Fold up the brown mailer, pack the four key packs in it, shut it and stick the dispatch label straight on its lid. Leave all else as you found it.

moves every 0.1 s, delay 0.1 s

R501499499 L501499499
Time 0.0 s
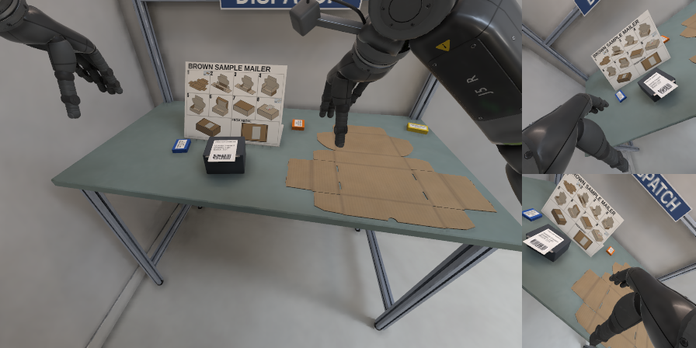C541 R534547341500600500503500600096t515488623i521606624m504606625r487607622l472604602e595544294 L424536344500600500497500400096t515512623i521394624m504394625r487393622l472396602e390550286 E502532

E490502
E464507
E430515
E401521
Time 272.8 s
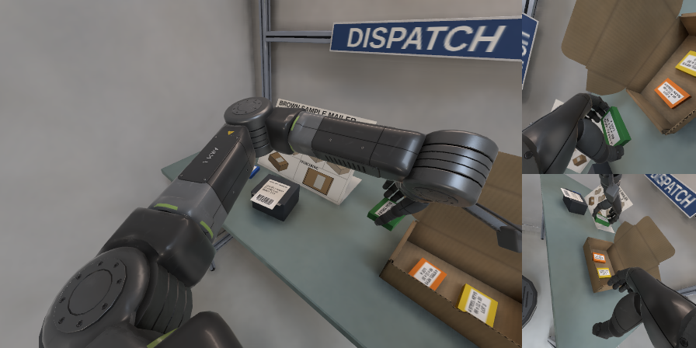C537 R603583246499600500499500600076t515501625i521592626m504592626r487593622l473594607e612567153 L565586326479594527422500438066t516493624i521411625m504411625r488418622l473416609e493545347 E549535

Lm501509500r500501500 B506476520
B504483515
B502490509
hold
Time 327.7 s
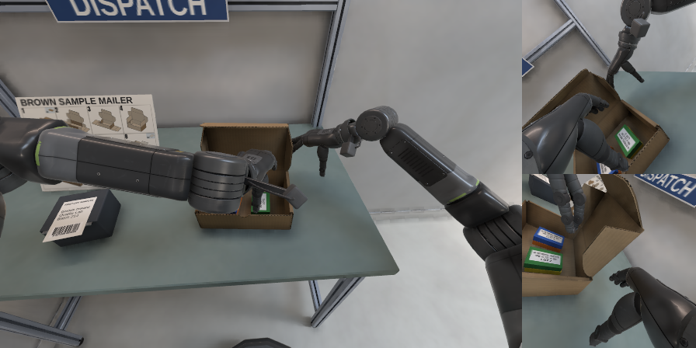C544 R535602369485598510419482556096t515488623i521606624m504607625r488607622l472605602e607581293 L501588331509596526469527409096t515512623i521395625m504394626r487394622l472397603e409539298 E496540

R503495500500501499500 L477453490495500502500
L481451497496501502500e484475480
L486452506496501501500e490477483
L495455519496501501500
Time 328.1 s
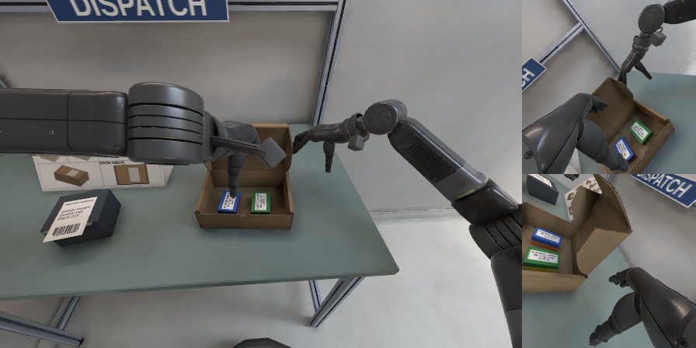C544 R537599369486599510420483557096t515488623i521603625m504607625r488607622l472605602e608580293 L492569327506598520467521408096t515512623i521394624m504394626r487393622l472397603e401529289 E496540

L503462532495501502500
L507476542495501502500
L508490547496500501500
L506503546497500501500
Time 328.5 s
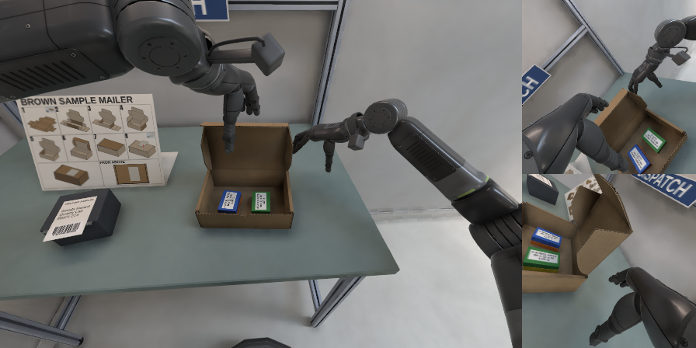C544 R537599369486599510420483557096t515488623i521603625m504607625r488607622l472605602e608580293 L492553342504599511465512407096t515512623i521394624m504394626r487393622l472397603e408524291 E496540

R499499498 L504509542498500501500e521507514
L502516532499500501500
L501518521
L500513509
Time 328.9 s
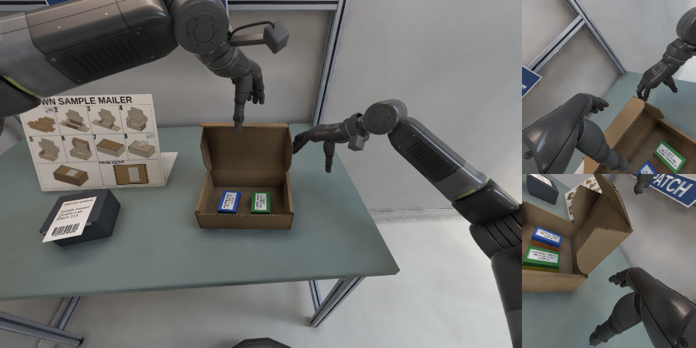C544 R537600369486599510420483557096t515488623i521603625m504607625r488607622l472605602e608580293 L494557357503600507465508407096t515512623i521394624m504394626r487393622l472397603e414526295 E496540

hold
hold
hold
hold
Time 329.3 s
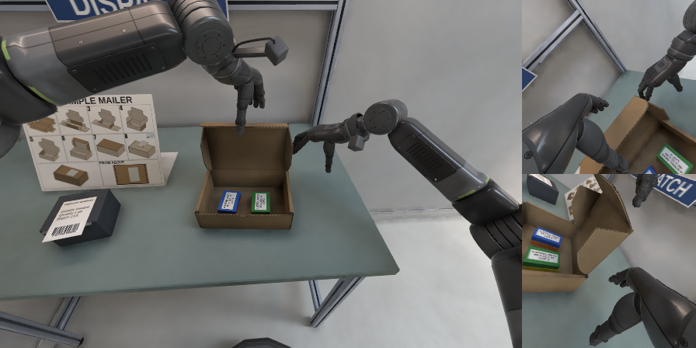C544 R537599369486599510420483557096t515488623i521603625m504607625r488607622l472605602e609580293 L494560360503600508465508407096t515512623i521394624m504394626r487393622l472397603e415528297 E496540

hold
hold
hold
L499499499
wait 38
R501494490502500503500 L499505498
R504489480504500505500 L499511497
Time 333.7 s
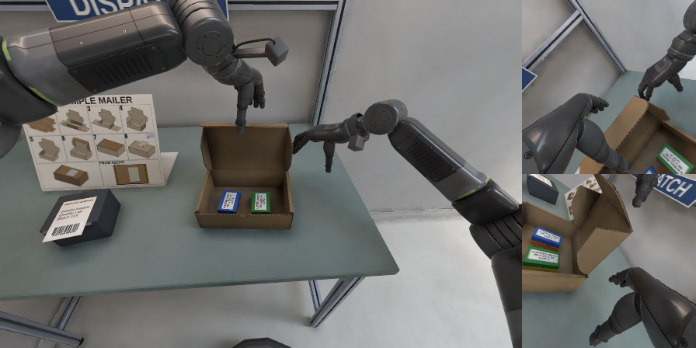C544 R537599369486599510420483557096t515488623i521603625m504607625r488607622l472605602e608580293 L494560360503600508465509407096t515512623i521394624m504394626r487393622l472397603e415528297 E496540

R507485470505500507500 L500516496
R507483465506500508500 L501517495
R501484465505499507500e524494472 L500518495
R492485467503499505500 L500517497
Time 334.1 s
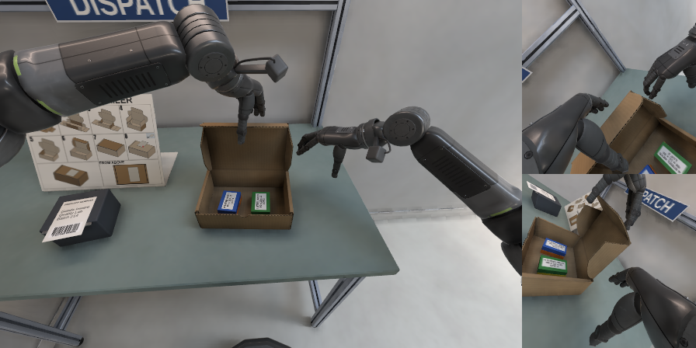C544 R540594358477596517422471556096t515488623i521603625m504607625r488607622l472605602e618580283 L494566359503600508465509407096t515512623i521394624m504394626r487393622l472397603e413531297 E496540

R486489475501500503500 L499515498
R484492483 L499512498
R484496491 L499506498
R485498495 L500501496
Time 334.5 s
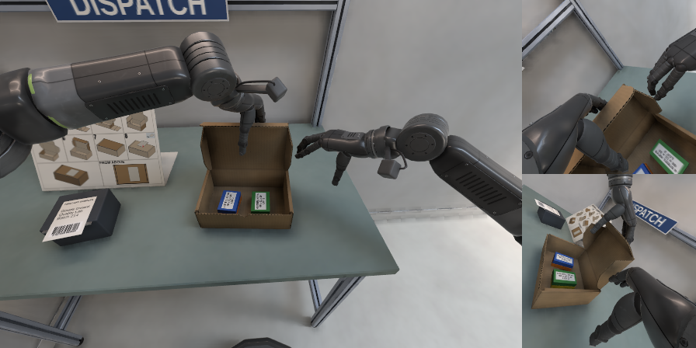C544 R535589348472594520424466555096t515488623i521603625m504607625r488607622l472605602e622578278 L495573358503600508465509407096t515512623i521394624m504394626r487393622l472397603e412534298 E496540

R488502492 L501500486499500500500e499495498
R492506486i500503499 L502500475498500501500e496493496
R496510483i500504499 L502502470497500501500e497495497
R498511483i501504498 L503506470497500501500i500501501e497498498
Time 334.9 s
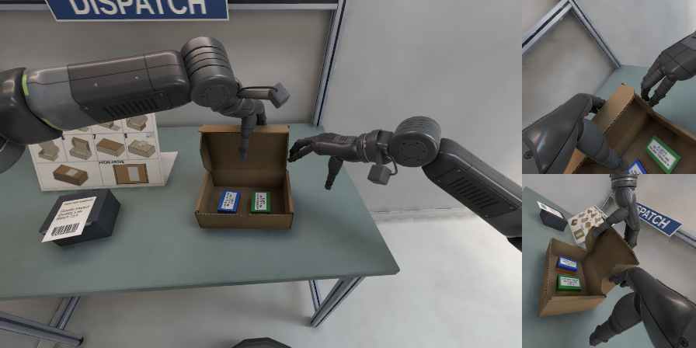C544 R531590344472594520424466555096t515488623i521603625m504607625r488607622l472605602e622579278 L495574353502600507466507406096t515512623i521393624m504394626r487393622l472397603e412533297 E496540

R499512486i501503499 L504510473496500501500i501502501e500500500
R499513488 L504513476495501502500e502500501
R499507493 L502509486e502500501
Le502501501
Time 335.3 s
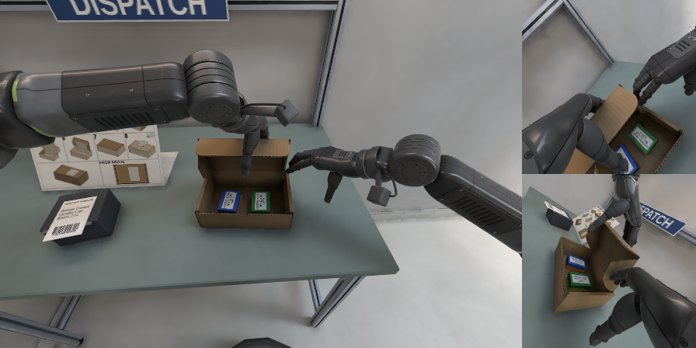C544 R530597338472594520423466555096t515488623i522607624m504607625r488607622l472605602e625580273 L497578341500600501465501406096t515512623i521394624m504394626r487393622l472397603e411532297 E496540

Ri500499500 L499500498i501502501
hold
Ri500499500
hold
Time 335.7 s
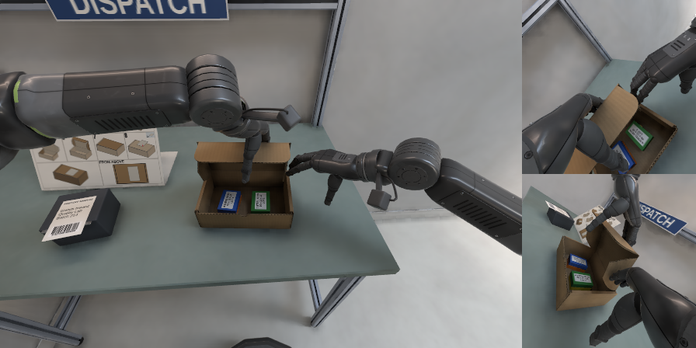C544 R531596338472594519424466555096t515488623i521606624m504607625r488607622l472605602e625580273 L497578341500600501465501406096t515512623i521394624m504394626r487393622l472397603e411532297 E496540

hold
hold
hold
hold
hold
Li501503501
hold
hold
Li500502501
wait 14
Li500501500
hold
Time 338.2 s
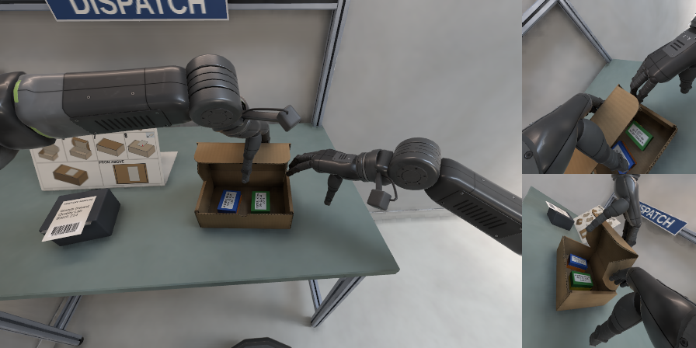C544 R530596338472594519423466555096t515488623i521606624m504607625r488607622l472605602e624580273 L497579341500600501465501406096t515512623i521395624m504394626r487393622l472397603e411532297 E496540

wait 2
Li500498499
hold
Ri499499501 Li500497499
hold
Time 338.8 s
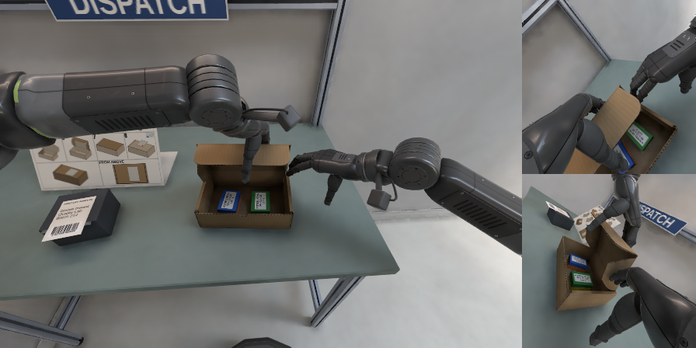C544 R530596338472594519423466555096t515488623i521606624m504607625r488607622l472605602e624580273 L497579341500600501465501406096t515512623i521397625m504394626r487393622l472397603e411532297 E496540

Ri499500500 Li500497499
Ri500501500 Li500498499
hold
Ri501501500
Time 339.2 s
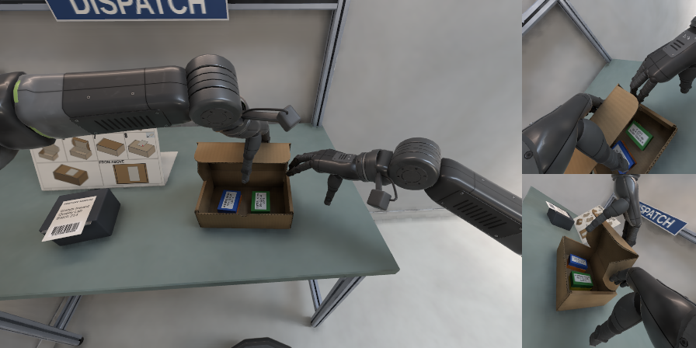C544 R530596338472594519423466555096t515488623i520605624m504607625r488607622l472605602e624580273 L497579341500600501465501406096t515512623i521393624m504394626r487393622l472397603e411532297 E496540

hold
Li501499500
hold
hold
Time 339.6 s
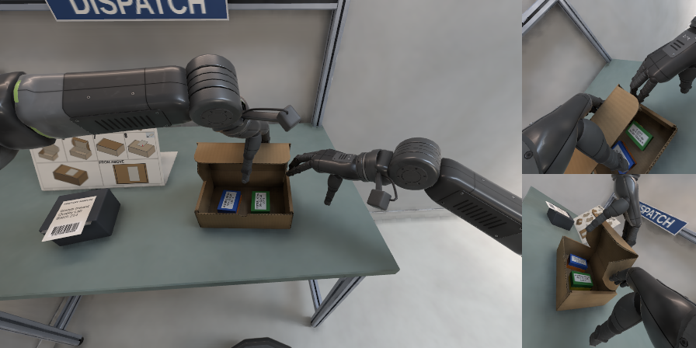C544 R530596338472594519424466555096t515488623i521606624m504607625r488607622l472605602e624580273 L497579341500600500465501406096t515512623i521393624m504394626r487393622l472397603e411532297 E496540

hold
hold
Li500502501
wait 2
Li500502501
Li500502501
hold
Li500503501
hold
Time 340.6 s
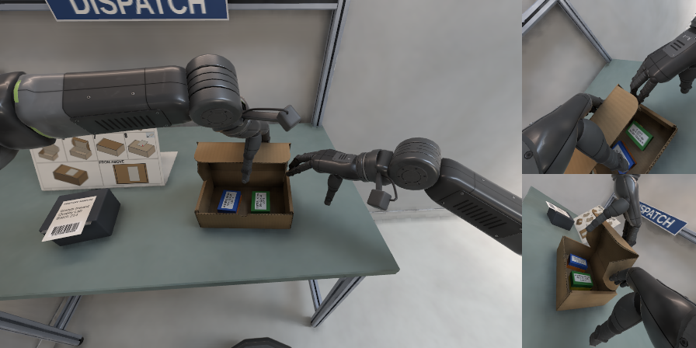C544 R530596338472594519423466555096t515488623i521606624m504607625r488607622l472605602e624580273 L497579341500600500465501406096t515512623i521394624m504394626r487393622l472397603e411532297 E496540

hold
hold
Li501500500
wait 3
Li500499500
hold
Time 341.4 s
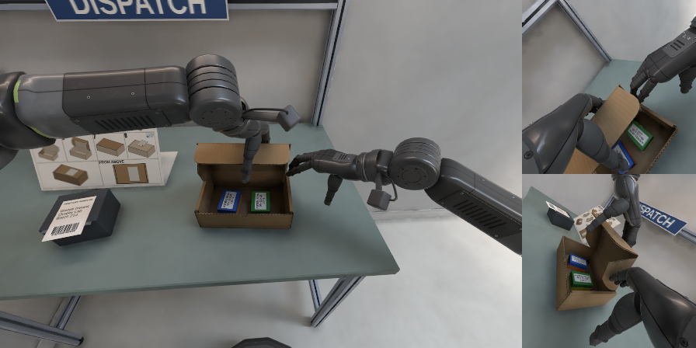C544 R530596338472594519423466555096t515488623i521606624m504607625r488607622l472605602e624580273 L497579341500600501465501406096t515512623i521395625m504394626r487393622l472397603e411532297 E496540

hold
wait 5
Li500502501
hold
hold
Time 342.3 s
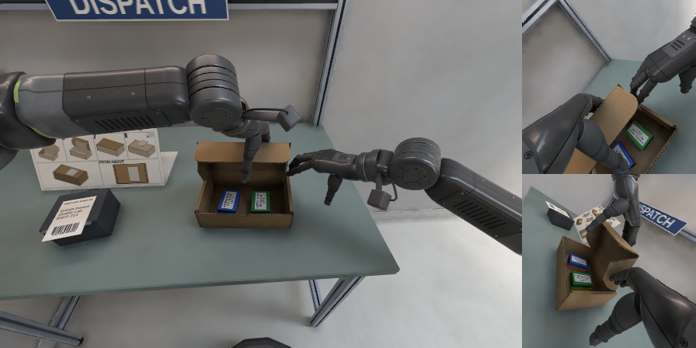C544 R530596338472594519423466555096t515488623i521606624m504607625r488607622l472605602e625580273 L497579341500600501465501406096t515512623i521393624m504394626r487393622l472397603e411532297 E496540

Li500503501
hold
hold
hold
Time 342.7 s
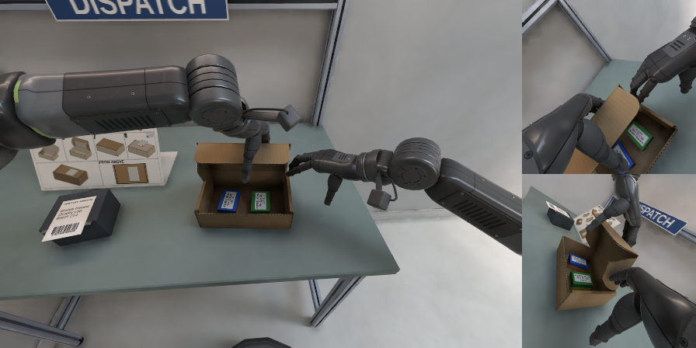C544 R530596338472594519423466555096t515488623i521606624m504607625r488607622l472605602e624580273 L497579341500600501465501406096t515512623i521395625m504394626r487393622l472397603e411532297 E496540

hold
Li501500500
hold
Li500499500
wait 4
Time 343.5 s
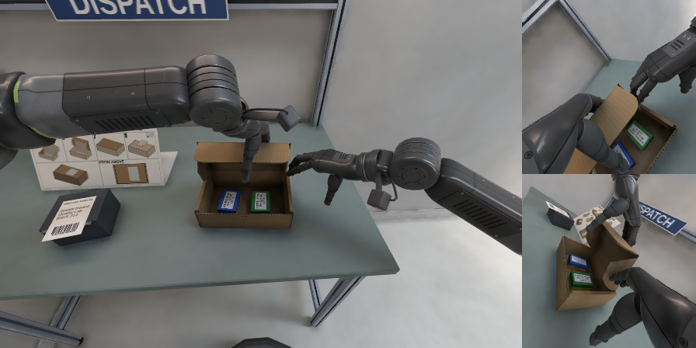C544 R530596338472594520424466555096t515488623i521606624m504607625r488607622l472605602e624580273 L497579341500600500465501406096t515512623i521393624m504394626r487393622l472397603e411532297 E496540

hold
hold
hold
hold
Li501502501
hold
hold
R499499499 Li500503501
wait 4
R499506495 L502507492498500501500
R501511492 L504515487496500502500
R511508498500499498500 L506519487494500502500
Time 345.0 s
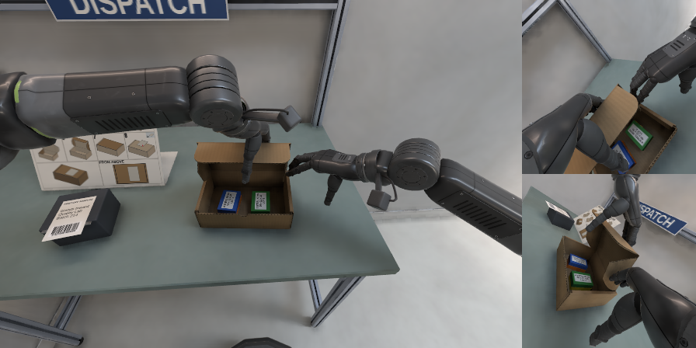C544 R531598337472594519424466555096t515488623i521606624m504607625r488607622l472605602e625580272 L498581339499600499465499406096t515512623i521393624m504394626r487393622l472397603e413533298 E496540

R521501510498500497500 L506518490494500502500
R518498526497500495500 L507520492494500502500i502505502
R509499539496500494500 L507520494494501502500t500498501
R499500546496500494500 L504514497i503508503
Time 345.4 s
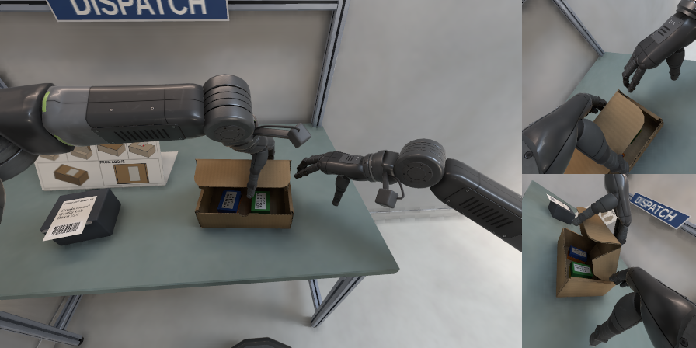C544 R537600342476595517422470555096t515488623i521606624m504607625r488607622l472605602e625579273 L500587336497600493466493406096t515516622i520391623m504393625r487393622l472397603e415535300 E496540

R493501549496500495500 L501507499497501501500t500495502
R486503544497500495500 Lt500499500
R479507534498500495500 L499500498
R471512515e476502521 Li501500500
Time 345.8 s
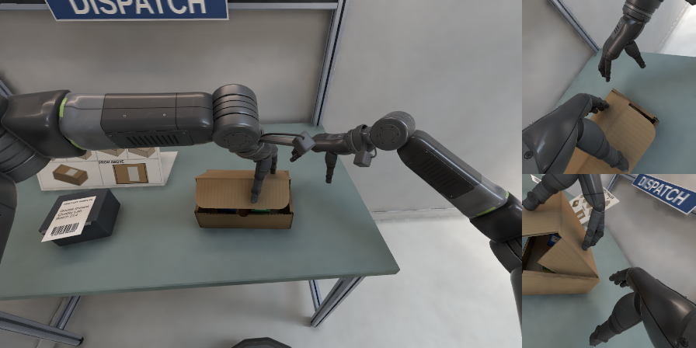C544 R535601361483598511420480556096t515488623i521606624m504607625r488607622l472605602e612582288 L502590335496599489465489407096t515512623i521398625m504394625r487393622l472397603e417537300 E496540

R465517497
R466516488 Li501499500
R471514489
R478510492
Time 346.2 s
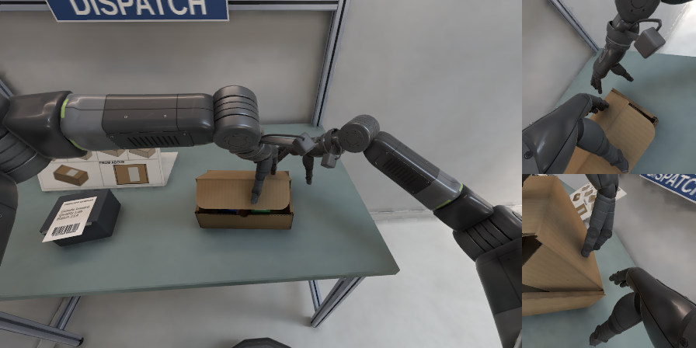C544 R522608364486598510419483556096t515488623i521606624m504607625r488607622l472605602e604584295 L502591335496599489465489407096t515512623i521396625m504394625r487393622l472397603e417537300 E496540

R484508494 Li501500500
R491504496
Li500499500
hold
